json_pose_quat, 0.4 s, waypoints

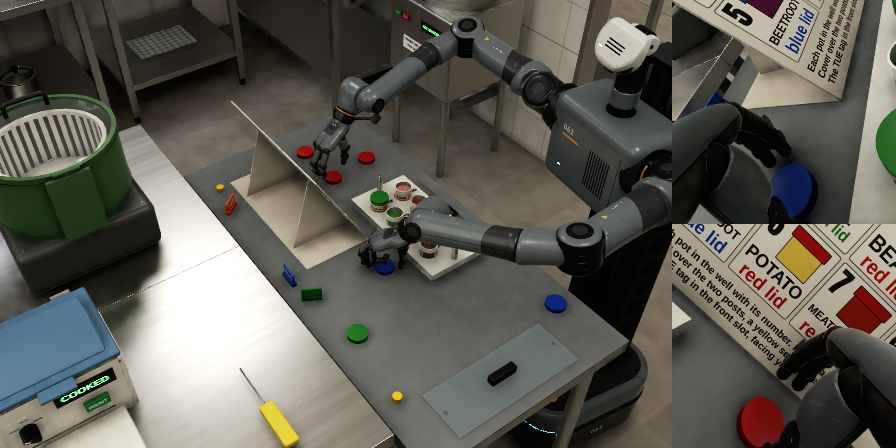R 586 -470 48, 0 0 -100, 96 26 0, 66, tips 16 6 124, 27 88 125, 6 88 125, -13 40 67. L 618 -95 21, 0 0 -100, -79 61 0, 63, tips 17 -7 124, 27 -87 124, 6 -87 124, -13 -40 67. Base. Camera 1240 1019 1349, -29 -67 -68, -90 43 -3
{"right": {"position": [0.586, -0.470, 0.048], "rotation": [0.000, 0.607, 0.795, 0.000], "gripper": 0.066, "thumb": [0.016, 0.006, 0.124], "index": [0.027, 0.088, 0.125], "middle": [0.006, 0.088, 0.125], "ring": [-0.013, 0.040, 0.067]}, "left": {"position": [0.618, -0.095, 0.021], "rotation": [0.001, -0.441, 0.898, -0.001], "gripper": 0.063, "thumb": [0.017, -0.007, 0.124], "index": [0.027, -0.087, 0.124], "middle": [0.006, -0.087, 0.124], "ring": [-0.013, -0.040, 0.067]}, "base": [0.000, 0.000, 0.000]}

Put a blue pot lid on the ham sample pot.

{"right": {"position": [0.587, -0.470, 0.047], "thumb": [0.017, 0.005, 0.124], "index": [0.028, 0.088, 0.125], "ring": [-0.013, 0.041, 0.066]}, "left": {"position": [0.619, -0.093, 0.019], "gripper": 0.056, "thumb": [0.017, -0.014, 0.124], "index": [0.027, -0.083, 0.125], "middle": [0.006, -0.083, 0.124], "ring": [-0.013, -0.040, 0.066]}}
